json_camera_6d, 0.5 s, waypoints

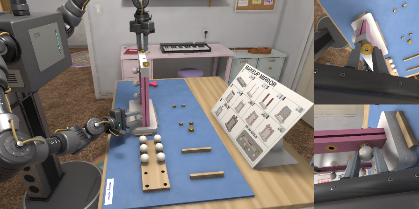R -91 57 942, 73 -19 65, 3 97 24, 29. L -69 -269 1011, 0 88 48, 83 27 -50, 25. Base. Camera 1386, 0 -88 -48
{"right": {"position": [-0.091, 0.057, 0.942], "rotation": [0.679, 0.156, -0.718, 0.032, 0.970, 0.242], "gripper": 0.029}, "left": {"position": [-0.069, -0.269, 1.011], "rotation": [0.564, -0.391, 0.727, 0.826, 0.270, -0.495], "gripper": 0.025}, "base": [0.000, 0.000, 0.000]}

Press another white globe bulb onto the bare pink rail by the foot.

{"right": {"position": [-0.088, 0.057, 0.943], "rotation": [0.679, 0.156, -0.718, 0.032, 0.970, 0.240], "gripper": 0.050}, "left": {"position": [-0.069, -0.269, 1.011], "rotation": [0.564, -0.392, 0.727, 0.826, 0.270, -0.495], "gripper": 0.000}, "base": [0.000, 0.000, 0.000]}
